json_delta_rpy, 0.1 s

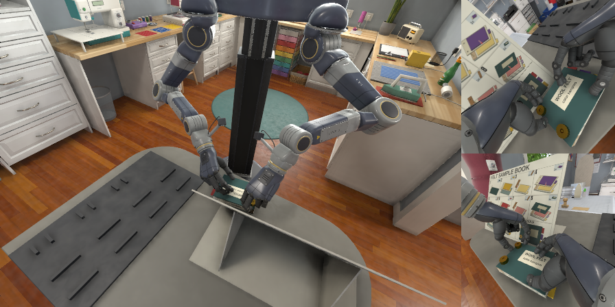R 442 -25 42, 13 70 -70, 99 -5 13, 46, tips 16 15 124, 24 77 125, 6 77 125, -10 40 66, -21 39 59. L 499 57 42, 0 0 -100, -79 61 0, 31, tips 16 -23 124, 23 -70 125, 6 -69 125, -10 -41 59, -22 -40 54. Base. Camera 883 -3 597, -73 -5 -69, -14 99 7

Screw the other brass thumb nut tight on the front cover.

{"right": {"grip": 0.33}, "left": {"position": {"x": 0.1, "y": 0.1, "z": -0.6}, "rotation": {"roll": 0.0, "pitch": 0.1, "yaw": 10.4}, "grip": 0.35, "middle": {"middle_x": 0.0, "middle_y": -0.5, "middle_z": 1.0}, "little": {"little_x": 0.6, "little_y": 1.9, "little_z": 0.9}}}
